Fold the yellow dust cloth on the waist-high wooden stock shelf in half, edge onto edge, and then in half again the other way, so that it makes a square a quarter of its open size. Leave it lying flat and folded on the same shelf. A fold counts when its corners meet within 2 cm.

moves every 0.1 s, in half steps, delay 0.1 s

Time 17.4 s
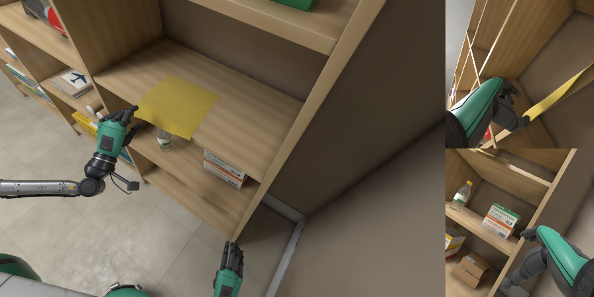C555 R517701276508569572526429566096t515488623i521606624m504606625r487607622l472604602e497672143 L443623360525524594489597478029t515484624i515422625m506457574r490460566l479461559e347620290

L516518532
L518506531504500499500
L514502524
L511500516
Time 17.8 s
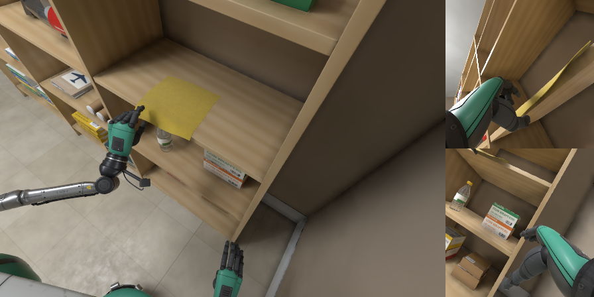C555 R517701276509569572526429566096t515488623i521606624m504606625r487607622l472604602e497671143 L447628366525517595492598485029t515484624i515422625m506457574r490460566l479461559e352639288

L506500509
hold
hold
hold
L500496498t500495500i500505500
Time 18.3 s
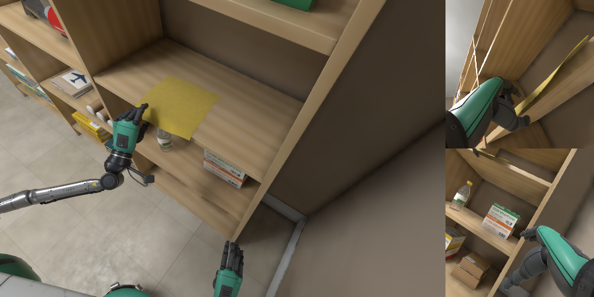C555 R517701276509569572526429566096t515488623i521606624m504606625r487607622l472604602e497671143 L448628368525517595492598485029t515484624i515422625m506457574r490460566l479461559e354641289

L498494498
L498492498i500505500
L498490500t500496500i500505500
L498488500t500496500i500505500
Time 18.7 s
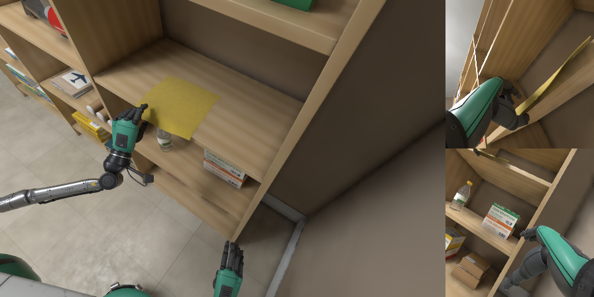C555 R517701276509569572526429566096t515488623i521606624m504606625r487607622l472604602e497671143 L448627368525517595492598485023t515480624i515427625m506457574r490460566l479461559e354641289

L500488498t500496500i500505500
L500490498t500496500i500506500
L498490498t500496500i500506500
Lt500496500i500506500
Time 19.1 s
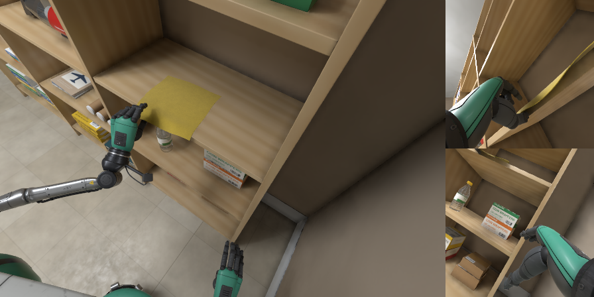C555 R517701276509569572526429566096t515488623i521606624m504606625r487607622l472604602e497671143 L448625368525517595492598485016t515475624i515432626m506457574r490460566l479461559e353640289

L500496500t500496500i501506500
L500498500t500495500i501506500
L500498500500500498500t500495500i501506500
Lt499495500i500506500
